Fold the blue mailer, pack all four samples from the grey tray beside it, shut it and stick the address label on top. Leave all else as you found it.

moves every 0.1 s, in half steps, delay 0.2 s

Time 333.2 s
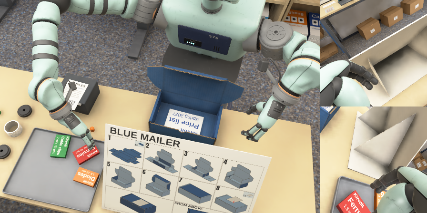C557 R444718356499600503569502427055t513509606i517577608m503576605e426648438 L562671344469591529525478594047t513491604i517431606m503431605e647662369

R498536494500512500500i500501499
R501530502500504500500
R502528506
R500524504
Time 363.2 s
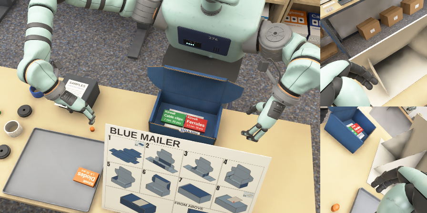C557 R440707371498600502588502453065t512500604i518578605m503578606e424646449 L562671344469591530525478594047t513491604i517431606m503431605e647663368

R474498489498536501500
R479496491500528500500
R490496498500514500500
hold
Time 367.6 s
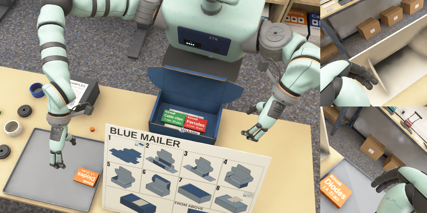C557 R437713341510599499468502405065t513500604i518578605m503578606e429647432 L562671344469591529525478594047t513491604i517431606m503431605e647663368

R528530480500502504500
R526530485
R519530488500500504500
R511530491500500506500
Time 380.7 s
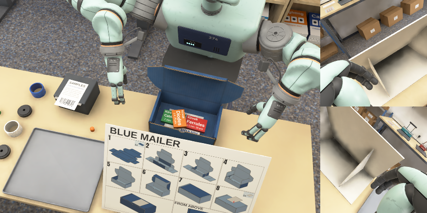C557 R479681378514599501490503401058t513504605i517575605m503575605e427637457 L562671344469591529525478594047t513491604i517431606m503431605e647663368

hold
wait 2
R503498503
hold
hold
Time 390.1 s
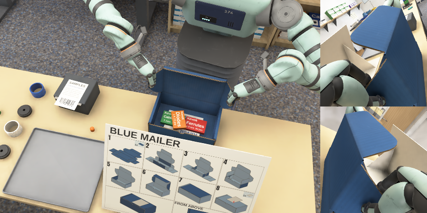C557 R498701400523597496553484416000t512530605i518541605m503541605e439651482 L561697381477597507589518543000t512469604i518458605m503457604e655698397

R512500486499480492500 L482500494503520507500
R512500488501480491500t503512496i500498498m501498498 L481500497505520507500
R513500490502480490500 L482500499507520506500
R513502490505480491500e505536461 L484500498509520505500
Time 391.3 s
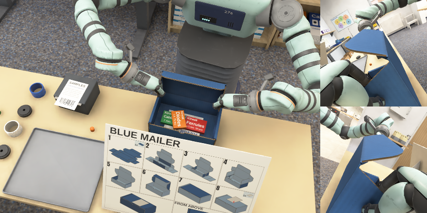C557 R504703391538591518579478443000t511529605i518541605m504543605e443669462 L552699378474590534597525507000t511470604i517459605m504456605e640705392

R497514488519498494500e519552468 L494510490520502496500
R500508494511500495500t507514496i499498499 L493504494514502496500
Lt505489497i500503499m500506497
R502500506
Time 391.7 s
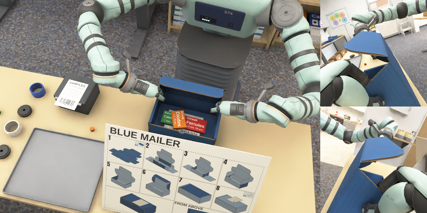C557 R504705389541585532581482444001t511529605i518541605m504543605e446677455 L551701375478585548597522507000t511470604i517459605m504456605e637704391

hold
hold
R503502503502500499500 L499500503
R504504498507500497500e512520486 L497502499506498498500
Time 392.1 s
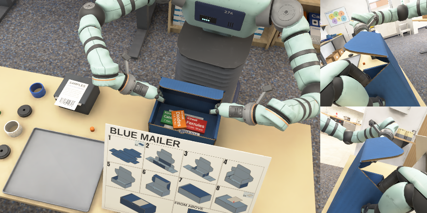C557 R504705389542585533580482443001t512529605i517542605m504543605e447678455 L551701375479584549598521507000t511470604i518459605m504456605e636704390

R504508494513502495500e519532477 L496506495514498496500t506488496m500506496
R503512492516502496500e522536475 L497512493517500495500
R502514490516502496500e524536475 L497514493517500495500
R503514492516502496500e524534475 L496514495516500496500
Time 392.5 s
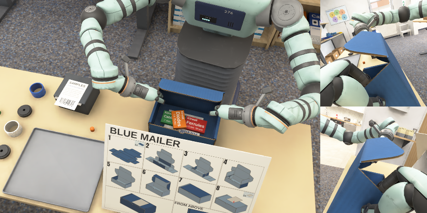C557 R504705388543582537580484443001t511528605i517541605m504543605e448681453 L551702374480582553598519508000t512470604i518459605m503456605e635704390

R501514493516502496500e525534477 L494514496516500496500
R500514494516502496500e527534478 L494514496517498495500
R498516494517502495500t507515495i500499499e527532478 L497516497517498495500
R500514496516500496500e529530477 L497514499517500495500
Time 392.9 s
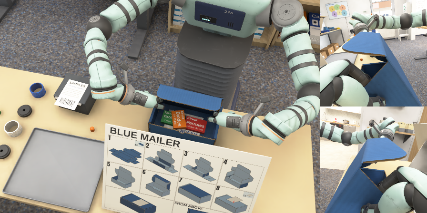C557 R504708386545576546580488441001t512528605i517541605m504543605e453688448 L550705372482576563598515509000t512470604i518459605m503455605e632704390

R500514496516500496500 L497514499517500493500
R501514497516502496500 L497514499515500494500
R502512499514502496500 L498514501514498496500
R503508501509502496500 L497508503509498496500
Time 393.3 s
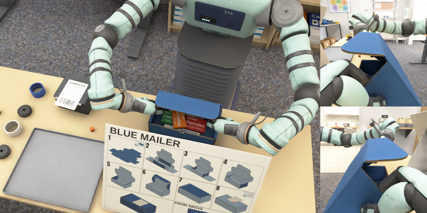C557 R503711385548568555580493440001t513528605i517542605m504543605e458693444 L550708370485567573599510511000t512470604i518459605m503455605e629704389

hold
hold
L498498505500500500500t506488497m501507496
L500498504
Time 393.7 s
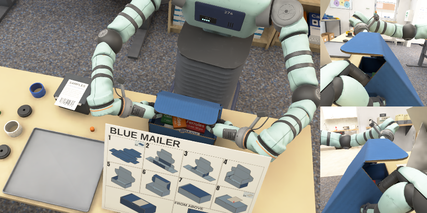C557 R503713384549563560580495440002t513528605i517542605m504543605e461696442 L549710369486562577599507512000t512470604i518459605m503455605e628704389

hold
hold
R502500504e513510495 L498500505502500499500
R503504501503502501500 L497504503504500498500
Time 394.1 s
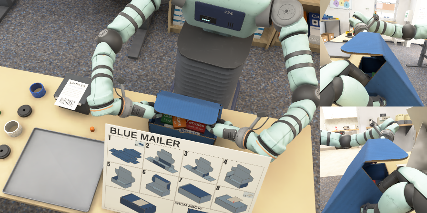C557 R503713384549563560580495440002t513528605i517542605m504543605e461696442 L550710369486562577599507512000t513470605i518459605m503455605e628704389

R503506501 L499506503506498498500
R503506501502502499500e512514493 L501508502
R503506501502502499500 L501506502504500498500
R503504501 L501506502504500498500
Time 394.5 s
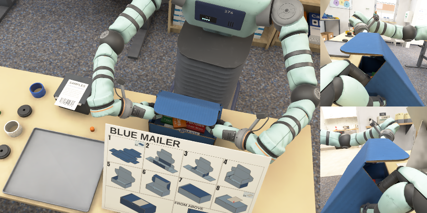C557 R503714384549563560580496440002t513528605i517542605m504543605e463697442 L549711369486560579599506512000t513470605i518459605m504455605e627704389

R503502503
L500500504501500497500
hold
hold
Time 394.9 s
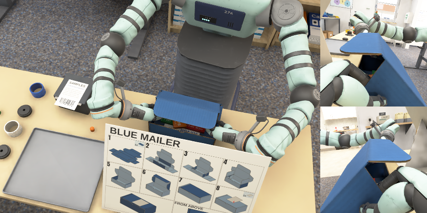C557 R503715384550562561579496439002t514528605i517542605m504543605e464699441 L550712369487559580599506512000t514470605i518458605m504455605e626705389

Rt503511497i500500499m500496498e510506494
R501498502t501504499m500499499
R501496502t500499500i500501500m500501500
Rt500499500i500502501m500502500
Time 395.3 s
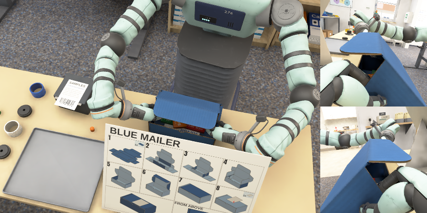C557 R503715384550562561579496439002t514528605i517542605m504543605e464699441 L550712369488558580599505512000t514470605i518458605m504455605e626704389

Rt500499500i500503501m500502500
Rt501499500i500504501m500503500
Rt500496499i500508500m500507500
Rt500491499i500516501m500512500
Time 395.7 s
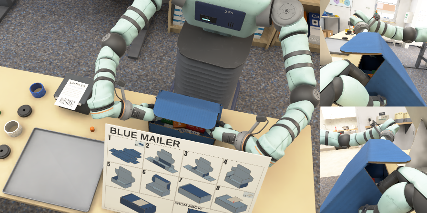C557 R503715384550562561579496439006t514525605i517542605m504545605e464700441 L550712369488558580599505512000t514470605i518458605m504455605e626704389

Rt500485498i500518500m500516500 Lt503488496i500503499
R502498504502500499500t500484498i500516499m500514500
Rt499487498i501509499m500508500
R499498503500500500500t499497500
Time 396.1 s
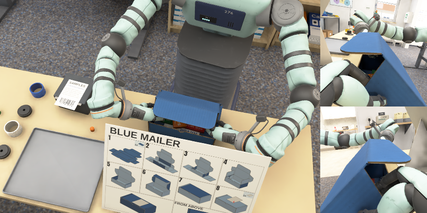C557 R503715384550562561579496439028t513515604i517556606m504557605e464700441 L550712369488558580599505512000t514470605i518458605m504456605e626704389

Rt499505501
Rt500508501
R502496504
hold
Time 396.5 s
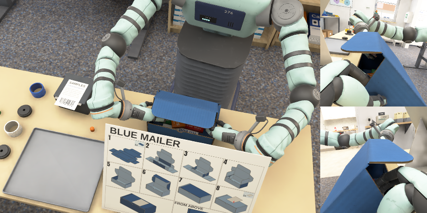C557 R503715384550561561579496439045t512507604i518565605m504565605e464700441 L550712369488558580599505512000t514469605i518458606m504456605e626704389

R501496502t500502500e512504493
R498496496 L499498503500498500500
R494496490
R488492477e538476467
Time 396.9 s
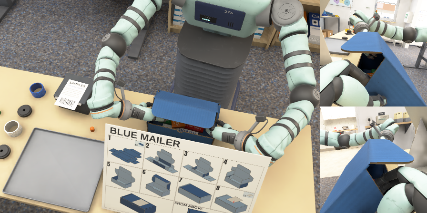C557 R503715384550561561579496439040t512512604i518565605m504565605e465700441 L550712369488558580599505512000t514469605i518458606m504456605e626704389

R482490468t500501501 L502498504
R482488468 Lt501489496i499504498
R487484479e585406445
Re565430464
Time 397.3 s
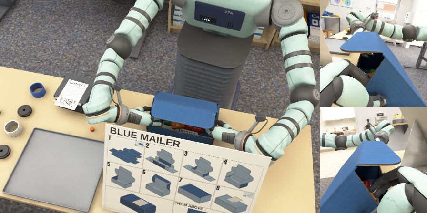C557 R500714378551561561579496439039t512513604i518565605m504565605e471695435 L549712369487558580599505512000t515469604i518457606m504456605e626705389

hold
hold
hold
hold
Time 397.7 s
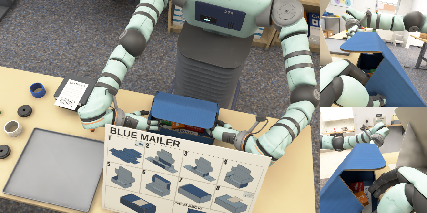C557 R499713375551561561579496439039t512513605i518565605m504565605e483682428 L550712369487558580599505512000t514468604i518457605m504455605e626705389

R492492508492502506500e450544525
R482488510484506513500e424566541
R471490519482510514500
R460486519481514512500
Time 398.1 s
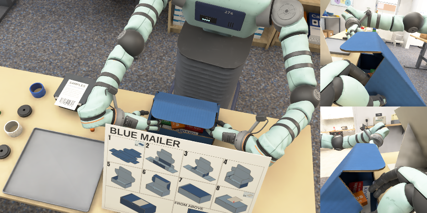C557 R498712374549564559579496438039t512513605i518565605m504565605e478686430 L550712369487558580599505513000t514468604i518457605m504455605e626705389

R455488521484516513500
R455484521486516512500
R460478523486518514500
R470472526489522515500 Lt500490497m500508496
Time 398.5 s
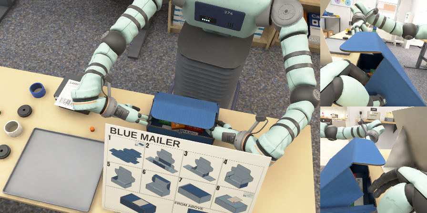C557 R489711377546576545573496432039t512513605i518565605m504565605e463695440 L550712369487558580599505513000t514468604i518457605m504456605e627705389

R478464531492524516500
R482458534492524516500
R488454533492524516500
R494454533491524515500
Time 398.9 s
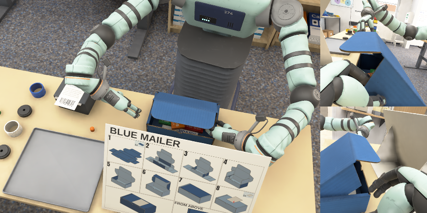C557 R482706382542585531561498421039t512513605i518565605m504565605e452697451 L549712369487558580599505513000t513469604i518457605m502456605e627705389

R501458528491524515500
R507464523494524516500
R513464516497524514500
R520464511499526513500
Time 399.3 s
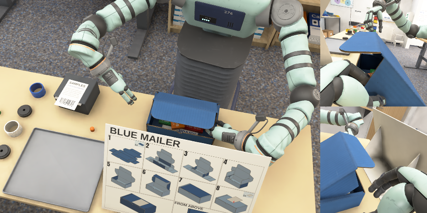C557 R481697388536592517545499411039t512513605i518565605m504565605e445694461 L549712369487558580599505512000t513469604i518457605m502456605e626705389

R527464508497526514500
R535464505497526514500
R539468501500526515500e510466478
R543474499500526515500
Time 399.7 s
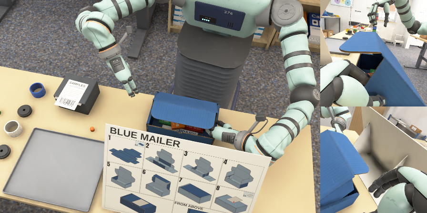C557 R485690390527596509527501404039t512513605i518565605m504565605e442688463 L549712369487558580599505512000t513469604i518458605m502456605e626705389

R545482499499528513500
R548488495499528513500
R559490486499524513500
R572494481499522513500
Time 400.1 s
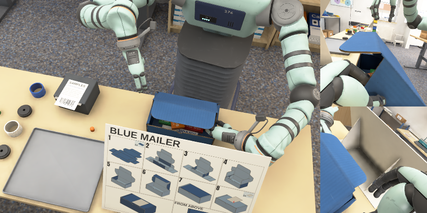C557 R494685390518598504506503400039t512513605i518565605m504565605e444679459 L549712369487558580599505512000t513469604i518457605m502456605e626705389

R578498480499524513500
R580502479500522511500e563468439
R572508481499516509500
R561514481500510506500
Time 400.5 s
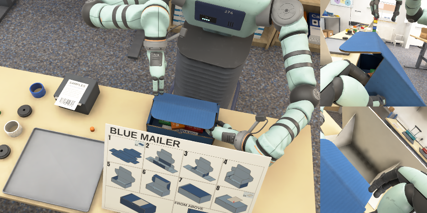C557 R508684385507600501487502401039t512513605i518565605m504565605e453669448 L549712369487558580599505512000t513469604i518457605m502456605e626705389

R552520478500506504500
R546524476500504504500 Lt500490497
R529516486
R510504498498502501500
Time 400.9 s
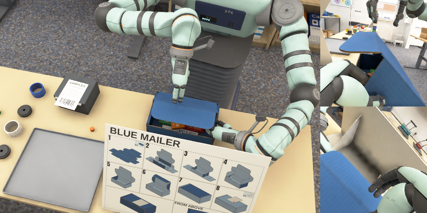C557 R522688380502600502478502403039t512513605i518565605m504565605e465665438 L549712369487558580599505512000t513468604i518457605m502456605e626704389

hold
hold
hold
hold
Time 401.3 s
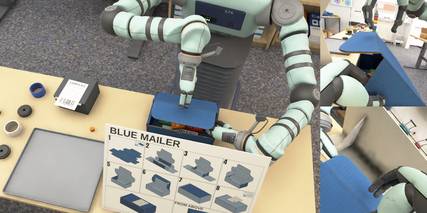C557 R526690378500600501476501403039t512513605i518565605m504565605e469665435 L550712369487558580599505512000t513469604i518457605m502456605e626704389

R498504496t500496499i500505500m500505500
R497512493502500499500t500490499i500510500m500510500
R497514493t500485500i500514500m500515500
R498512494501500497500i500511500e500526496
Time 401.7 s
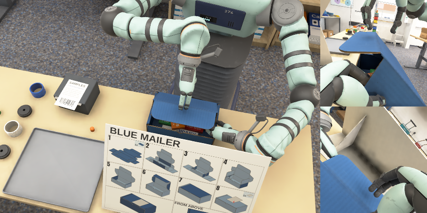C557 R526692377500600502476502403044t512511605i518568605m504568605e469666435 L550712369487558580599505513000t513468604i518457605m502456605e626704389

R499512498
R498510501
R499508503
R499508503
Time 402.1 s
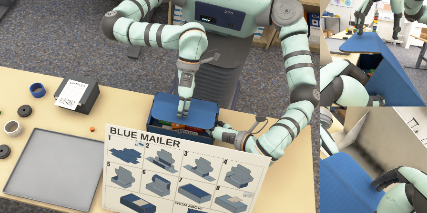C557 R525695376502600503476503403070t512498605i518581606m504581605e469670435 L550712369487558580599505512000t513469604i518457605m502456605e626705389

Lt499490496m502507496
hold
hold
L499496503t500495498i500502499m500504498
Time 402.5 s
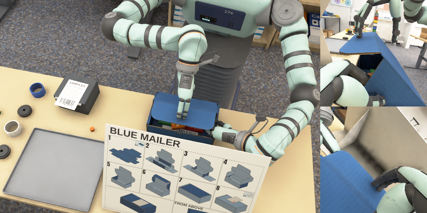C557 R525697376502600503476503403071t512497605i518581606m504581605e469671435 L550712369487558580599505513000t513468604i518457605m503456605e626705389

Lt500500501i500501500m499500500
L500496500t500501500i500499500m499499500
Lt500501500i500498500m499498500
Rm499500501 Lt500502500i500497500m500498500
Lt500503500i500497500m500497500
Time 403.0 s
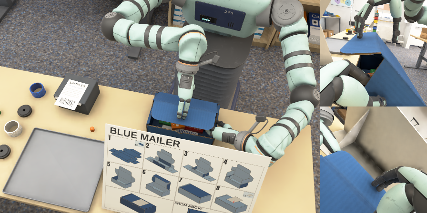C557 R525697376502600502476503403071t512497605i518581606m504581605e469671435 L550712369487558580599505513002t513470605i518456605m502454605e626705389

Rm499500500 Lt500508500i500489500m500491500
Lt500513500i500485500m500486500
L500496504t500514500i500483500m501485500
Lt500509500
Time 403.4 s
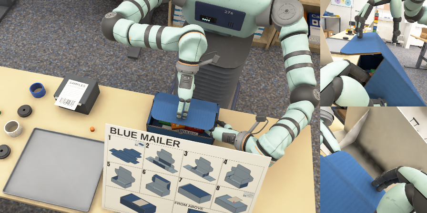C557 R525697376502600503476503403071t512497605i518581606m503581606e469671435 L550712369487558580599505513015t513476605i518449605m502448605e626705389

hold
Rm500499500 Lt500501500
Rm501499500
hold
L499496498498498501500
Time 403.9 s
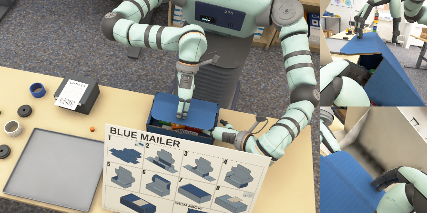C557 R525697376502600503476503403071t512497605i518581606m503581605e469671435 L550712369487558580599505513039t512487605i518435605m503435605e626705389

L501496491499494503500
R502498504 L502492480499490507500
L502488469496484512500
L503484466495482513500
L510484472495482513500
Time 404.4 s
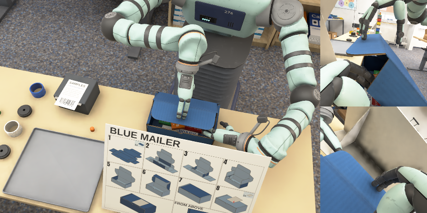C557 R525697376502600502476503403071t512497605i518581606m504581605e469671435 L550712366482558579598508517039t512487605i518435605m503435605e626705389

L526486478493486509500
L548488484490494502500
L555488492488502496500
L545490499484504494500
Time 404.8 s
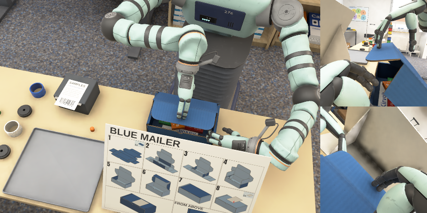C557 R525697376502600502476503403071t512497605i518581606m504581605e469671435 L552709359467560573594517528039t512487605i518435605m503435605e630706390

L530494509481506491500
L519494520479508485500
L514494529475508482500
L513496536474510480500
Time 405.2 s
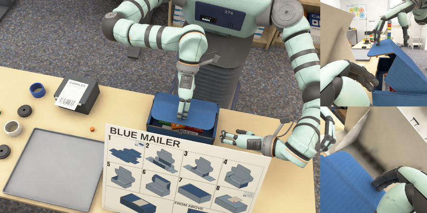C557 R526697376502600503476503403071t512497605i518581606m504581605e469671435 L562708358471569566596516524039t512487605i518435605m503435605e637703391

L514496540474510480500
L514494544474508480500
L513496547474510480500
Rm499500500 L511498547475510482500
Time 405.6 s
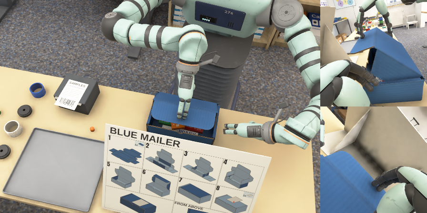C557 R526697376502600503476503403071t512497605i518581606m504581605e469671435 L565708365486584553599506516039t512487605i518435605m503435605e643700392

L511498547474510485500
L512496545475510487500
L511498547474512494500
L505502554473514503500e519518514
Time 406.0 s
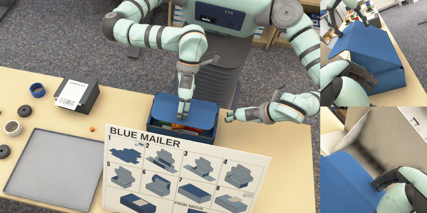C557 R526697376502600503476503403071t512497605i518581606m503581605e469671435 L569709374501594535600495509039t512487605i518435605m503435605e650697393

L501506558474516506500
L495510561474516506500
L491512562473516507500
Rm501500501 L485510558473516509500
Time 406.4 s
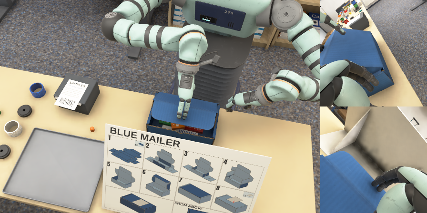C557 R526697376502600503476503403071t512497605i518581606m503581605e469671435 L570711385504599514600496500039t512487605i518435605m503435605e655699396

L478510551473518509500e484536504
L471512538473518507500
Rm500499500 L460514528474516506500
L450514525474516506500
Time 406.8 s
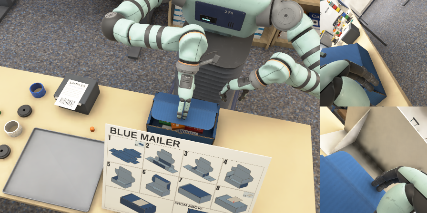C557 R526697376502600502476503403071t512497605i518581606m503581606e469671435 L568714397498600493599501488039t512487605i518435605m503435605e655705399

L440516523472518505500e436542492
L429516521472518505500
L438510517478514505500
Rm500500499 L470504511
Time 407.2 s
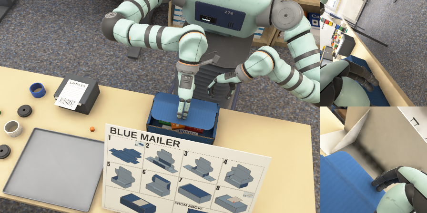C557 R526697376502600503476503403071t512497605i518581606m503581606e469671435 L557718402492596473597501475039t512487605i518435605m503435605e645712397

hold
hold
L501496502
L486498504t500505500i500495500m500495500
